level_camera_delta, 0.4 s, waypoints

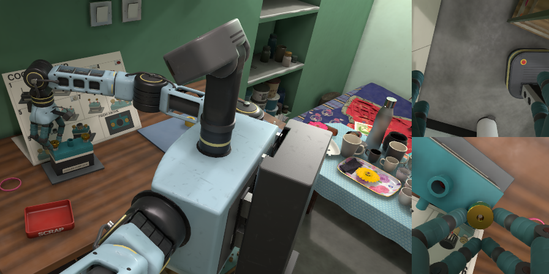R -404 695 962, 0 100 0, -30 0 -95, 23, tips 19 -20 131, 19 19 131, -19 8 131, -19 -6 132. L -401 591 313, 0 100 0, 44 0 90, 112, tips 19 66 131, 19 -66 131, -19 -66 131, -19 66 131. Base. Camera 811, 6 55 84, 99 -11 0

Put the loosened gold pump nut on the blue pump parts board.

R500500491500447500482t500508497i500484494m500485492r500516491 L500500500 B500500500
